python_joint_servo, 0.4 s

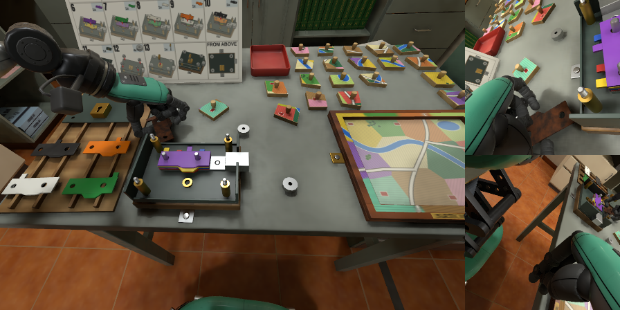R joints 9 51 40 142 116 -111 -41, 296 -260 852, -1 0 -100, -2 100 0, 0, tips 15 59 118, 24 48 125, 5 40 120, -10 42 60, -21 41 54. L joints 104 76 -83 119 99 -56 -15, 512 198 804, 1 -1 -100, -56 83 -1, 27, tips 16 -18 106, 16 -76 108, 6 -44 74, -10 -42 63, -21 -38 57. Torso joints 97. Base. Head 6 34. Camera 232 10 1108, 59 9 -80, 10 -99 -4
right.servo_j([0.157, 0.891, 0.700, 2.482, 2.019, -1.933, -0.719])
right.gripper.move(0.000)
right.move_thumb(0.015, 0.059, 0.118)
right.move_index(0.024, 0.048, 0.125)
right.move_middle(0.005, 0.040, 0.120)
right.move_ring(-0.010, 0.042, 0.060)
right.move_little(-0.021, 0.041, 0.054)
left.servo_j([1.820, 1.325, -1.443, 2.082, 1.730, -0.975, -0.268])
left.gripper.move(0.027)
left.move_thumb(0.016, -0.018, 0.106)
left.move_index(0.016, -0.076, 0.108)
left.move_middle(0.006, -0.044, 0.074)
left.move_ring(-0.010, -0.042, 0.063)
left.move_little(-0.021, -0.038, 0.057)
torso.move(0.097)
base.move(0.000, 0.000, 0.000)
head.move(0.110, 0.591)

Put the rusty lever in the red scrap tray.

right.move_thumb(0.016, 0.055, 0.120)
right.move_index(0.022, 0.043, 0.123)
right.move_middle(0.006, 0.045, 0.123)
right.move_little(-0.021, 0.041, 0.053)
left.gripper.move(0.020)
left.move_thumb(0.017, -0.022, 0.106)
left.move_index(0.017, -0.071, 0.108)
left.move_ring(-0.010, -0.041, 0.065)
left.move_little(-0.022, -0.039, 0.060)
